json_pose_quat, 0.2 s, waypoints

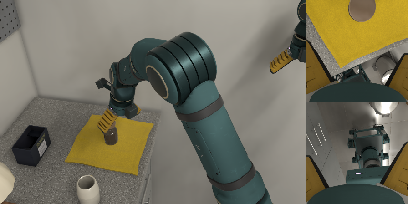R 545 58 284, 0 0 -100, 0 -100 0, 87. L 396 563 140, 13 18 -98, 81 -58 0, 87. Camera -295 315 782, 77 16 -62, 20 -98 0
{"right": {"position": [0.545, 0.058, 0.284], "rotation": [0.000, -1.000, 0.000, 0.000], "gripper": 0.087}, "left": {"position": [0.396, 0.563, 0.140], "rotation": [0.052, -0.885, -0.453, -0.098], "gripper": 0.087}}

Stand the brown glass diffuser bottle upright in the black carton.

{"left": {"position": [0.403, 0.572, 0.131], "rotation": [0.057, -0.883, -0.452, -0.113]}}
